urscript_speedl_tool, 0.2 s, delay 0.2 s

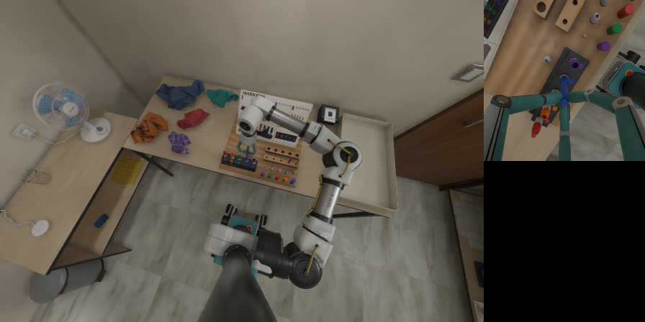R 27 801 365, 0 100 0, -26 0 -97, 4, tips 0 -10 199, 7 5 199, -6 4 198. Base. Camera 1000, 0 93 36, 100 0 0

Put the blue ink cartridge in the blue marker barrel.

speedl(in_tool([-0.005, 0.000, 0.139, 0.00, 0.00, 0.00]), a=5)
rq_move(225)
set_thumb([0.000, 0.000, 0.000])
set_index([0.000, 0.000, 0.000])
set_middle([0.000, 0.000, 0.000])
set_base([0.000, 0.000, 0.00])
